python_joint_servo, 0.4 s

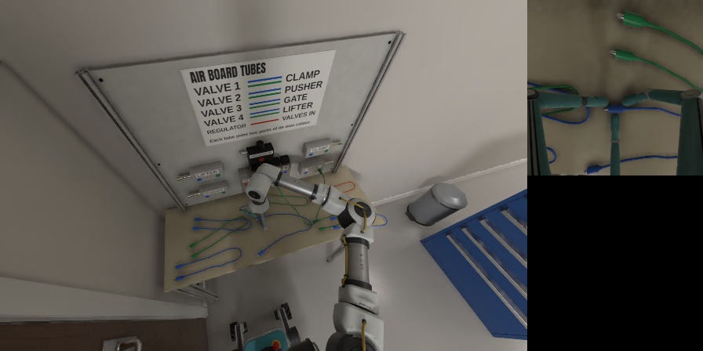R joints 102 38 -84 91 -90 96 -11, 594 -115 -16, 0 0 -100, -44 -90 0, 27, tips 0 -20 168, 17 10 168, -17 10 168. Torso joints 201. Base. Head -16 53. Camera 224 -27 861, 57 -17 -80, -28 -96 0
arm.servo_j([1.772, 0.660, -1.468, 1.580, -1.574, 1.677, -0.191])
arm.gripper.move(0.027)
arm.move_thumb(0.000, -0.020, 0.168)
arm.move_index(0.017, 0.010, 0.168)
arm.move_middle(-0.017, 0.010, 0.168)
torso.move(0.201)
base.move(0.000, 0.000, 0.000)
head.move(-0.287, 0.930)

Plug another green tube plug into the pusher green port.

arm.servo_j([1.771, 0.661, -1.468, 1.580, -1.575, 1.675, -0.191])
arm.gripper.move(0.016)
arm.move_thumb(0.000, -0.015, 0.168)
arm.move_index(0.012, 0.008, 0.168)
arm.move_middle(-0.013, 0.007, 0.168)
head.move(-0.288, 0.931)
